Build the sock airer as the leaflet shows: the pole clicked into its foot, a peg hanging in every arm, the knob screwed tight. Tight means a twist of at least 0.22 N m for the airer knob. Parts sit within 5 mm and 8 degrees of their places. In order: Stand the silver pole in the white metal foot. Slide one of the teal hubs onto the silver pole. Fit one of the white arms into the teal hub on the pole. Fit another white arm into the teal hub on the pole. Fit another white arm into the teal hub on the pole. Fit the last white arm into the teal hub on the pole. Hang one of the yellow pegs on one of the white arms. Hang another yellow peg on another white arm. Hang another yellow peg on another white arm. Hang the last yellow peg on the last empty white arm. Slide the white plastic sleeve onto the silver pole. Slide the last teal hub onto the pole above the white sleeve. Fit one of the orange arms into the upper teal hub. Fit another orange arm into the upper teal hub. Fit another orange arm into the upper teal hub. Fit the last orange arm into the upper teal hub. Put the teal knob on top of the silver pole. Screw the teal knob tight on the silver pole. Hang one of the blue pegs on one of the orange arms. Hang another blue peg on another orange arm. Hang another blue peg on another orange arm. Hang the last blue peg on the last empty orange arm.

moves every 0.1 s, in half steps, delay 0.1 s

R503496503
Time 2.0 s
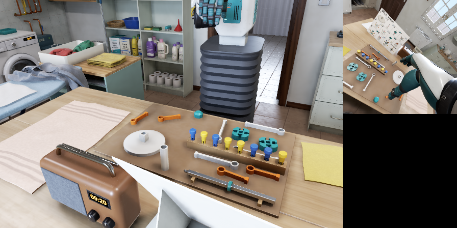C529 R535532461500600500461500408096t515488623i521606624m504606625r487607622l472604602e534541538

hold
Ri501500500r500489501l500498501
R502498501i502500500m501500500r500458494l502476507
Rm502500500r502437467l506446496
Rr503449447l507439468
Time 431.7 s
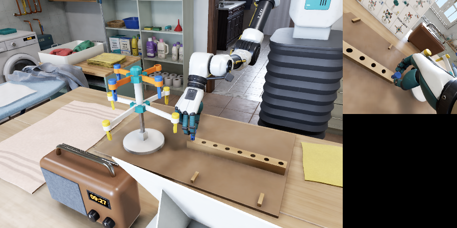C529 R513616436500600500453500412018t515530625i524562626m507564625r490540566l479539560e575576517

Rt500500499i500498499m500495500
Rt500504499i499496499m500499500
Rt501510497i499495498m499498498r500501499l500500499
Rt501515496i499493498m499497498r500500497l501500497
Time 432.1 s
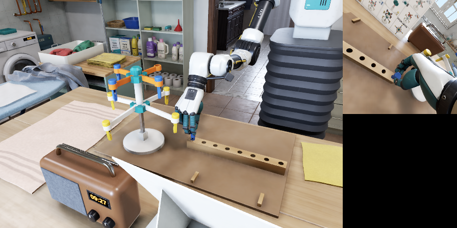C529 R513616436500600500453500412016t515529625i524559626m507561626r490540566l479539560e575576517

Rt501512497i499494498
Rr500500497l501501497
Ri498494498m500495498r500500497l501501497
R501486502
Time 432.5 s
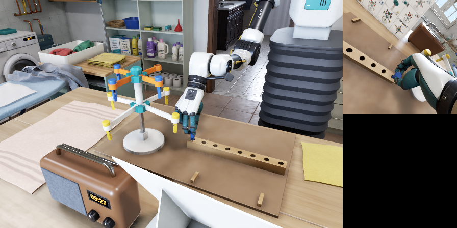C529 R512616436500600500453500412014t515531624i524559626m506562625r490540563l479539556e575576517

R501468502t502511497r500500497l500500498
R501450502500502500500i499493498r500501497l500500498
R501442502500506500500l500500498
R493426508500516500500m500495498r500501497l500501498
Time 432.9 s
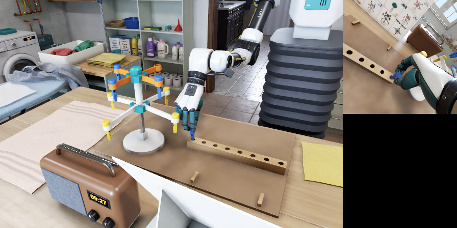C529 R512610436500600500452500412014t515531624i524559626m506562625r490540559l479540553e574575517

R483406516500532500500t501512497
R470388524502550501500r500501498
R463384531502562501500t502514496i498492497m500494497l500501499
R460386534502570501500r500501499
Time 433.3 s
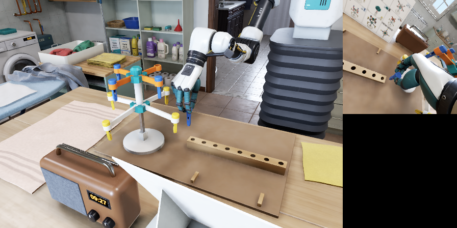C529 R507591440500600500431500428014t515531624i525559626m506562625r490541557l478541552e572571513

R464392537502574501500r500502499
R465396539502574501500m500494498
R467396540502574501500
R464394541502574501500
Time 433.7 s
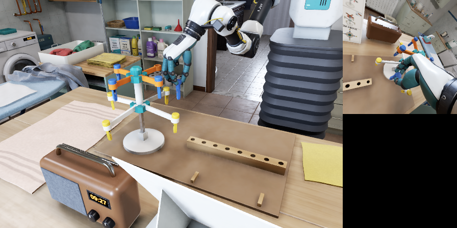C529 R499570447500600500404500471013t515531624i524558626m506562625r490543556l478542551e568560505

R459392544502574501500
R454394547504568501500
R453404551504558501500
R458430548502544501500
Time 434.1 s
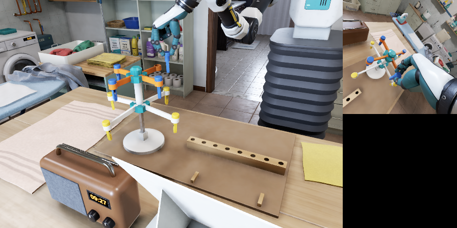C529 R490549456500600501402500520013t515531624i524558626m506561625r490543556l478542551e561542498

R470474537500528500500
R483510522500514500500
R495528509
R501526502501502502500
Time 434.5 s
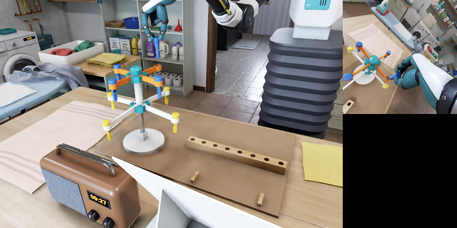C529 R484545463501600501407500537013t515531624i524558626m506561625r490543556l478542551e558539499

R504514501
hold
hold
hold
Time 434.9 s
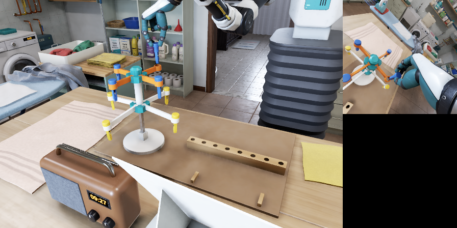C529 R484549463500600502407499538013t515531624i524558626m506561625r490543556l478542551e559540500

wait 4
R506498502
R506502500
R504506499499498502500
R502508501
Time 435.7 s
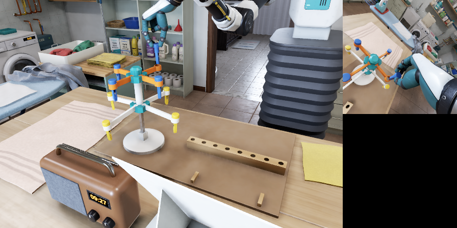C529 R484550462499600502407499537013t515531624i524558626m506561625r490543556l478542551e559542500

R502508501500500500500
R504506501501500498500
R504506501503500497500
R504508501
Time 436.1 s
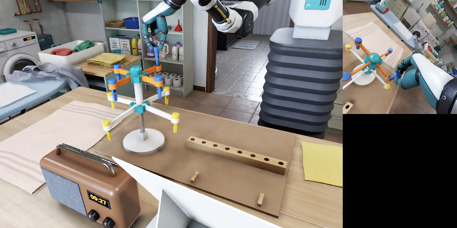C529 R484552463501600503407500537013t515531624i524558626m506562625r490543556l478542551e559542500

R502508501503500497500
R504508501503500497500
R502508501503500497500
R504508501503500497500
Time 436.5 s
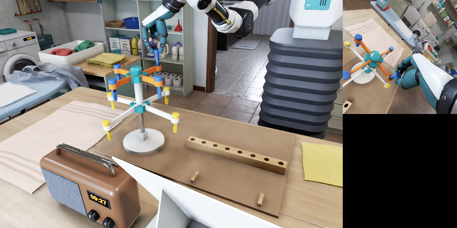C529 R484555463503600505407501537013t515531624i524558626m506562625r490543556l478542551e559542500

R504508501503500497500
R504508501502500499500
R502508501502500499500
R502508501503500497500
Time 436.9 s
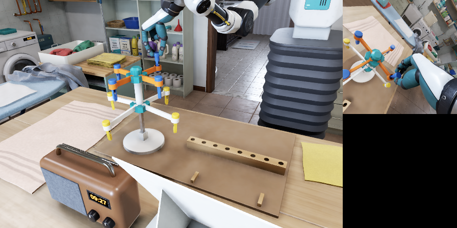C529 R484557462505600507407502537013t515531624i524558626m506562625r490543556l478542551e559542500

R502508499503500497500
R504508499502500499500
R504508501502500499500
R504508501
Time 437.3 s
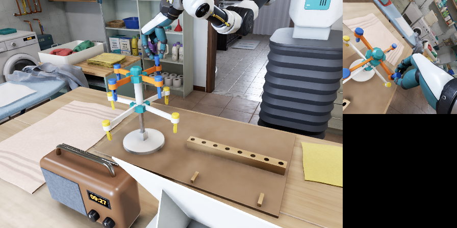C529 R484560462506599509407503537013t515531624i524558626m506562625r490543556l478542551e559541500

R503508503
R504506501499500502500
R504502501496500505500
R504496501500500500500
